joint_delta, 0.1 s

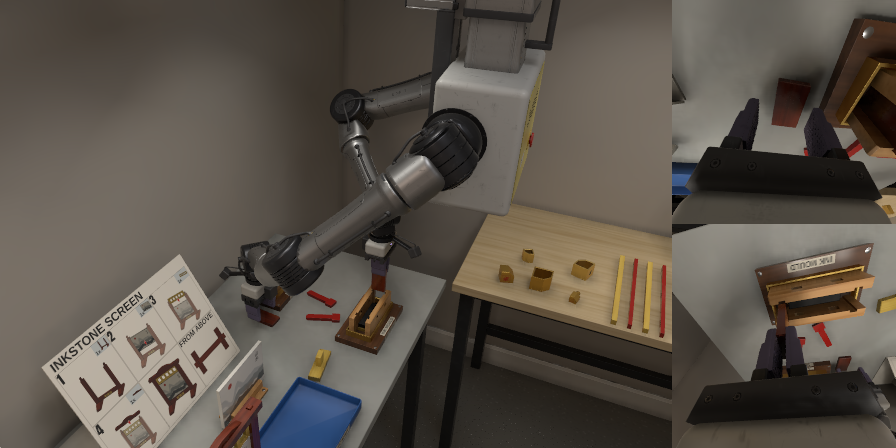R joints 73 1 -131 117 52 -65 -45, 220 13 157, 0 0 -100, 6 100 0, 9. L joints 47 24 -86 66 58 -63 41, 506 161 42, -1 0 -100, -13 -99 0, 58. Torso joints 559. Base. Camera -161 1259 1114, 32 -78 -53, -93 -38 0

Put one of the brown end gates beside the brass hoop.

R500500500500500500500491 L498496500492497504499500 B500500500
